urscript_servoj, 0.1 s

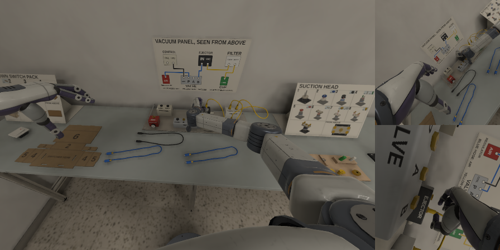R joints 61 25 -80 65 -14 -66 26, 765 -282 94, 39 -86 -35, 92 38 8, 13, tips 17 27 107, 17 67 107, 6 44 72, -10 41 62, -22 40 57. L joints 47 66 -13 129 87 -73 13, 459 220 377, 26 -22 -94, -72 60 -34, 96, tips 15 12 123, 21 -106 124, 4 -106 125, -13 -107 122, -28 -104 102. Torso joints 764. Base. Head -13 46. Camera 128 -19 616, 68 -16 -72, -23 -97 0
servoj([1.0603, 0.4293, -1.4041, 1.1303, -0.2488, -1.1564, 0.4454]) # right
rq_move(220) # right
set_thumb([0.017, 0.027, 0.107]) # right
set_index([0.017, 0.067, 0.107]) # right
set_middle([0.006, 0.044, 0.072]) # right
set_ring([-0.010, 0.041, 0.062]) # right
set_little([-0.022, 0.040, 0.057]) # right
servoj([0.8268, 1.1458, -0.2225, 2.2594, 1.5206, -1.2774, 0.2329]) # left
rq_move(0) # left
set_thumb([0.015, 0.012, 0.123]) # left
set_index([0.021, -0.106, 0.124]) # left
set_middle([0.004, -0.106, 0.125]) # left
set_ring([-0.013, -0.107, 0.122]) # left
set_little([-0.028, -0.104, 0.102]) # left
set_torso([0.764])
set_base([0.000, 0.000, 0.0000])
set_head([-0.2339, 0.8009])

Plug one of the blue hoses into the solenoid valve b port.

servoj([1.0615, 0.4407, -1.3487, 1.2929, -0.1493, -1.2950, 0.3950]) # right
rq_move(222) # right
set_index([0.017, 0.066, 0.108]) # right
set_middle([0.006, 0.044, 0.073]) # right
set_ring([-0.010, 0.041, 0.064]) # right
set_little([-0.022, 0.040, 0.058]) # right
servoj([0.8261, 1.1458, -0.2230, 2.2617, 1.5188, -1.2769, 0.2346]) # left
set_head([-0.2324, 0.8014])
